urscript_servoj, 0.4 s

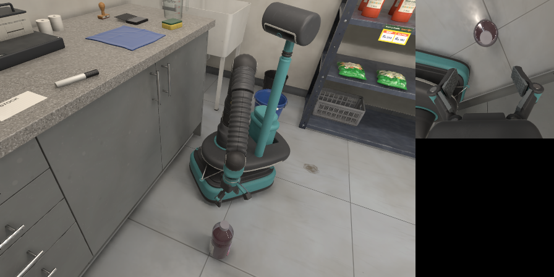R joints -62 21 112 0 47 134, 290 439 422, 0 -1 -100, 95 33 0, 96. Torso joints 55. Camera 670 983 1284, -33 -70 -63, -92 37 7
servoj([-1.0891, 0.3734, 1.9501, -0.0066, 0.8241, 2.3324])
rq_move(0)
set_torso([0.055])

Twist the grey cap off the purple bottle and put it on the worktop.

servoj([-1.1116, 0.5457, 1.9496, -0.0003, 0.6421, 2.5517])
